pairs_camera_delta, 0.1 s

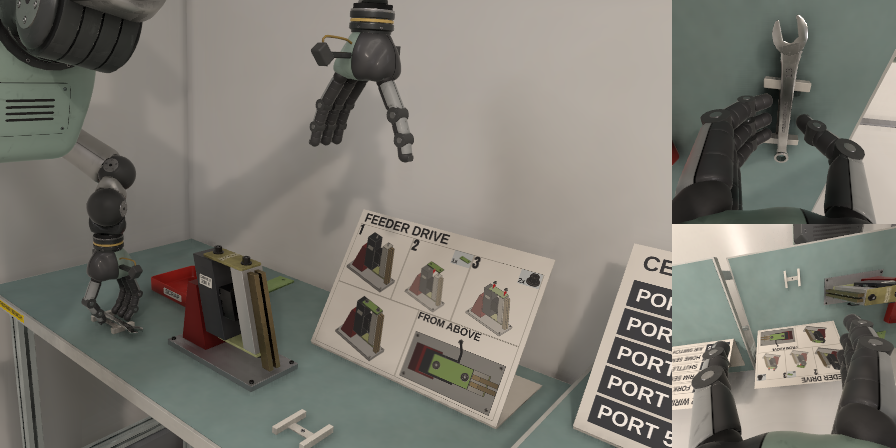R 38 -115 858, -6 96 28, -71 -24 66, 126, tips 0 -75 145, 23 74 147, 0 74 147, -23 74 147. L -477 190 1303, -6 96 28, -62 18 -76, 28, tips 0 24 145, 23 -22 147, 0 -22 146, -23 -22 146. Base. Camera 598, 6 -96 -28

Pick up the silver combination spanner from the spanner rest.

R: position x=+0 y=+0 z=+0 | L: position x=+0 y=+3 z=+0 rotation rx=+0.0 ry=+0.2 rz=+0.0 grip=+1 thumb thumb_x=+0 thumb_y=+1 thumb_z=+0 index index_x=+0 index_y=-1 index_z=+0 ring ring_x=+0 ring_y=+0 ring_z=+0 | base forward=+0 left=+0 turn_left=+0.0
